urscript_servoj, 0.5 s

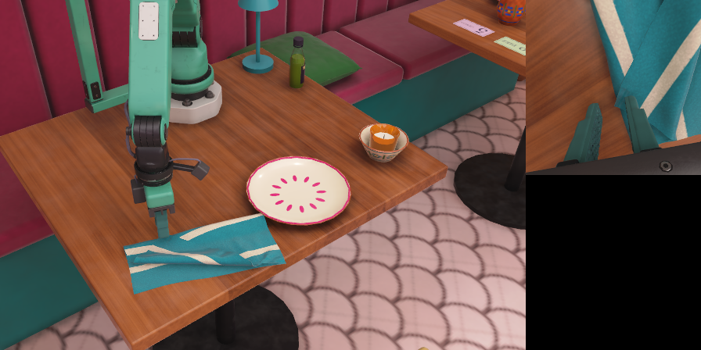R joints 37 35 104 39 -107, 374 -284 777, 3 -2 -100, 94 -34 4, 26. Camera 1139 -616 1578, -62 46 -64, 60 80 1
servoj([0.6496, 0.6031, 1.8232, 0.6769, -1.8725])
rq_move(194)

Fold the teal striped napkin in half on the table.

servoj([0.6475, 0.6439, 1.8117, 0.6399, -1.8706])
rq_move(208)
